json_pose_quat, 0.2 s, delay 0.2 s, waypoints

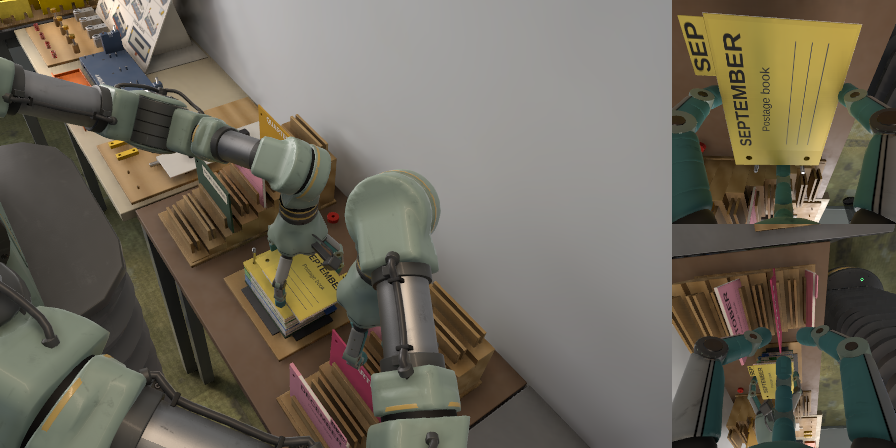R 417 -283 254, 0 0 -100, -81 59 0, 31, tips 0 -23 147, 20 12 147, -20 11 147. L 461 -44 111, -1 1 -100, -85 -53 0, 118, tips 0 64 148, 57 -37 147, -59 -35 146. Base. Camera 137 -542 870, 43 53 -73, 81 -58 5
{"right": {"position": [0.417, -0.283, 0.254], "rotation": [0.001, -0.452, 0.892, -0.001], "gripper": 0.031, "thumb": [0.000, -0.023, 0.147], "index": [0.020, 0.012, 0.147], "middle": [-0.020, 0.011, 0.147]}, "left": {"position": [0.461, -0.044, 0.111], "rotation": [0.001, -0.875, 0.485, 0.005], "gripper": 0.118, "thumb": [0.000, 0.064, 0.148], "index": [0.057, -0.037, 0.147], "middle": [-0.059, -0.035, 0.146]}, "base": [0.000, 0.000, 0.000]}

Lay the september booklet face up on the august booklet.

{"right": {"position": [0.417, -0.282, 0.254], "rotation": [-0.002, -0.452, 0.892, 0.000], "gripper": 0.104, "thumb": [0.000, -0.063, 0.147], "index": [0.055, 0.032, 0.147], "middle": [-0.055, 0.032, 0.147]}, "left": {"position": [0.460, -0.009, 0.111], "gripper": 0.104, "thumb": [0.000, 0.053, 0.149], "index": [0.050, -0.029, 0.148], "middle": [-0.058, -0.033, 0.147]}}
